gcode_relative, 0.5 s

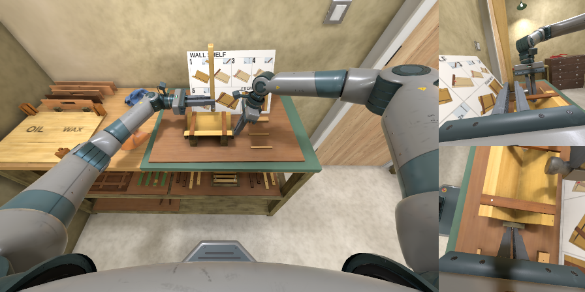R 655 -85 37, 0 30 -96, 100 1 0, 6. L 727 32 160, 5 -100 0, -100 -5 0, 15. Base. Head 0 52. Camera 132 0 598, 61 0 -79, 0 -100 0

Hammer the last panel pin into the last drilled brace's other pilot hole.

T1 G91 G1 X0.2 Y-2.9 Z-3.7 A5.5 B0.1 C0.1 S8.2
T2 G91 G1 X0.0 Y0.0 Z0.0 A0.0 B0.0 C0.0 S0.0
